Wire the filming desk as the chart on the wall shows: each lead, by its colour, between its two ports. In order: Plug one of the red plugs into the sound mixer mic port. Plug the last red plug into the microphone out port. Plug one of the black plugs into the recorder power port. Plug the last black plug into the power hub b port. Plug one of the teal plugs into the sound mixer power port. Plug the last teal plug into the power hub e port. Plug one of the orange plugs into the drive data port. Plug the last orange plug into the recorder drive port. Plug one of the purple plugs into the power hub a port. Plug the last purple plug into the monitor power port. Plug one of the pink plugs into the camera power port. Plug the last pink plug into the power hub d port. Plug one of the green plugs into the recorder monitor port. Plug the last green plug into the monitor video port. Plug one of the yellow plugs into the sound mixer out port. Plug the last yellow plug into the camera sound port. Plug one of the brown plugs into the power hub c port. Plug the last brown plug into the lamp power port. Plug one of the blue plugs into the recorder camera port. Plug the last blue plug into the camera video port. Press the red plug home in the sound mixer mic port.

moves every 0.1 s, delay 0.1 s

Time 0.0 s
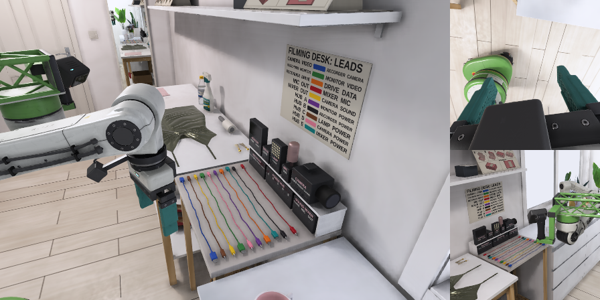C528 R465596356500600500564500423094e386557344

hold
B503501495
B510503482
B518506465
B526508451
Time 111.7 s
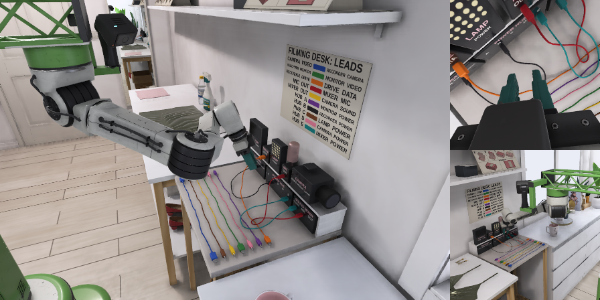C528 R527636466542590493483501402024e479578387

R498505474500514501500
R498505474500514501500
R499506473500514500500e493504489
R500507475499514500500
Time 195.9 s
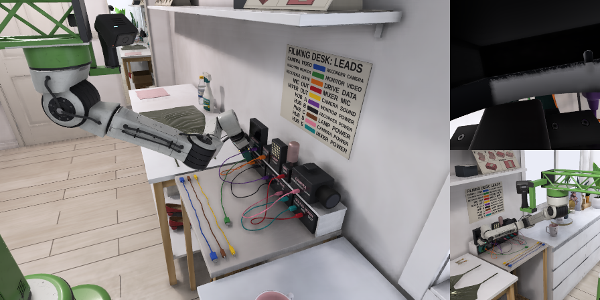C528 R527662527539591515535500406027e478602437

R494486498
R490475496
R486468493500502500500e506491488
R484462488500506500500
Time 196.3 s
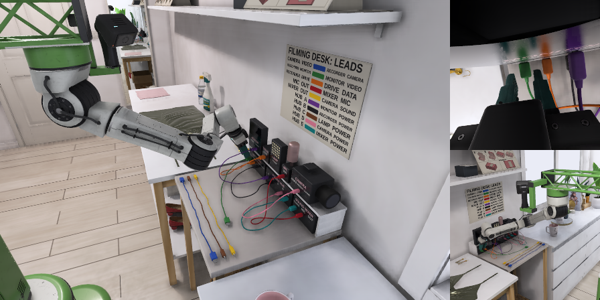C528 R523652525539591514534500406027e480600433

R484461483500509500500
R484471481500510500500
R485484480500511500500e500501489
R487492477499513500500
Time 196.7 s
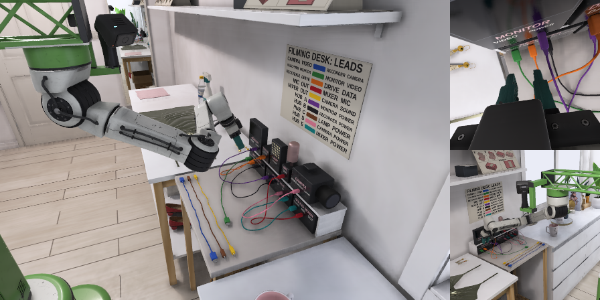C528 R516640518541591509521501402027e480599428

R489494474499514500500
R490495472500515500500
R491496471500515500500e496506486
R492496470500516500500e501496484
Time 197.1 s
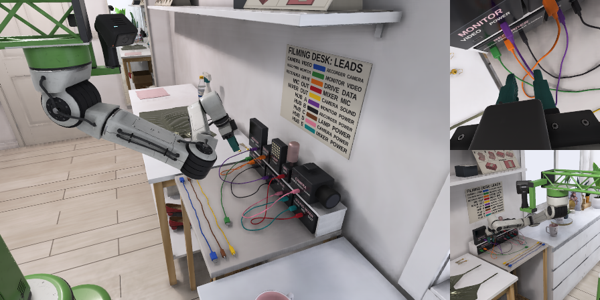C528 R511638506543590500499501400027e478602422

R493496468499517500500e506486481
R494497468499517501500e508481480
R495498469500517501500e508480480
R494499469500516500500e506483481
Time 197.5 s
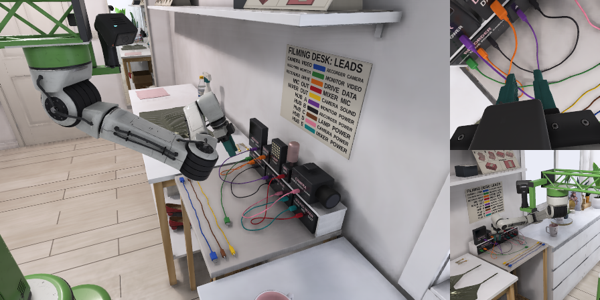C528 R508637493541591490475501403027e481595414

R494499469499516500500e503486482
R494500471500516501500e502487483
R495501472500516501500e502487483
R494501472500516500500e501487484
